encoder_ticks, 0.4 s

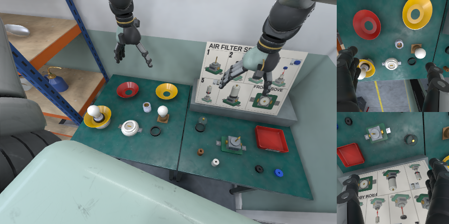R joints 119 18 -107 88 -84 28 67, 557 -89 1113, 0 0 -100, 0 100 0, 126, tips 0 -75 145, 23 74 147, 0 74 147, -23 74 147. L joints 131 44 -131 89 -81 28 -141, 561 365 1100, 0 0 -100, 3 -100 0, 126, tips 0 74 145, 23 -72 147, 0 -72 147, -23 -72 147. Torso joints 756. Base. Camera 123 28 1471, 53 21 -82, 37 -93 0
3407,2254,826,3048,1095,2366,2810,126,0,-75,145,23,74,147,0,74,147,-23,74,147,3540,2553,557,3064,1130,2369,443,126,0,74,145,23,-72,147,0,-72,147,-23,-72,147,756,0,0,2048

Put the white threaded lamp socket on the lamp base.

3408,2254,826,3046,1094,2368,2808,126,0,-75,145,23,74,147,0,74,147,-23,74,147,3511,2573,554,3121,1177,2326,603,115,0,64,145,23,-67,147,0,-67,147,-23,-67,147,754,0,0,2048
